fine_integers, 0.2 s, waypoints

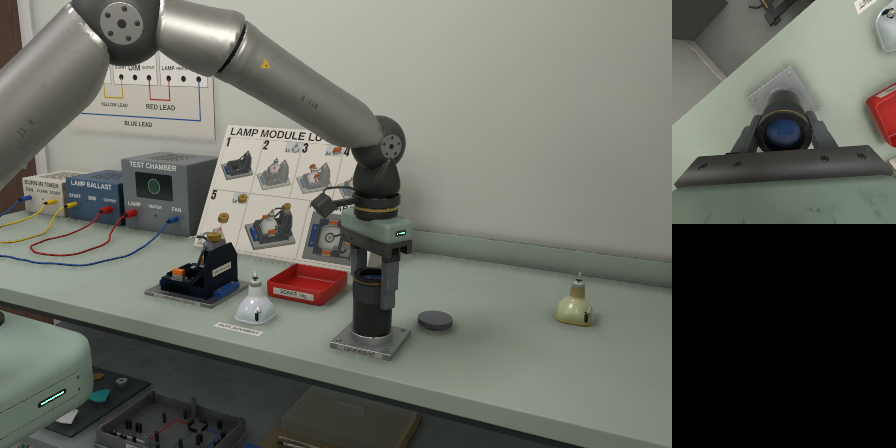R 463 425 78, 0 0 -100, -87 49 0, 58. Base. Camera 775 -348 405, -42 87 -26, 90 44 2
46273,42540,7844,-15844,27107,23,5815,0,0,0

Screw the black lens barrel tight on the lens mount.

46180,42499,7851,-9101,30093,27,5307,-12,-1,1
